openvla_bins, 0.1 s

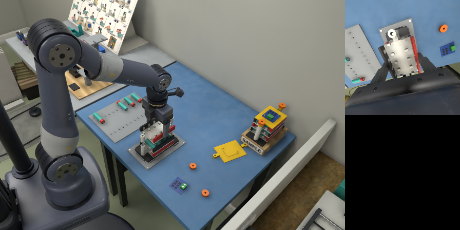R -56 45 1056, -4 72 70, 68 53 -50, 79. Base. Camera 878, 4 -72 -70

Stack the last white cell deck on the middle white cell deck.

129 128 129 128 128 128 160 128 128 128
